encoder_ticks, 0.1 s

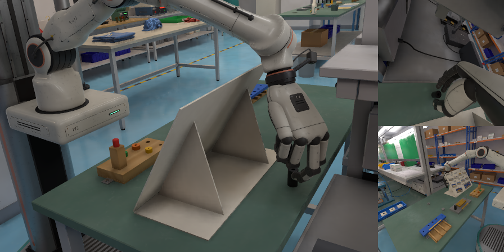R joints -7 54 59 -33 58 31, 824 75 56, -22 13 -97, 84 -48 -26, 32, tips 22 39 176, 34 93 178, 9 93 178, -14 57 94, -30 55 85. Torso joints 505. Base. Camera 1080 -646 465, -57 73 -37, 81 59 -7
1966,2663,2724,1675,2708,2398,32,22,39,176,34,93,178,9,93,178,-14,57,94,-30,55,85,505,0,0,2048

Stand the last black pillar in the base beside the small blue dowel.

1966,2675,2727,1676,2692,2408,32,22,40,177,34,93,178,9,93,178,-14,57,94,-30,56,84,505,0,0,2048
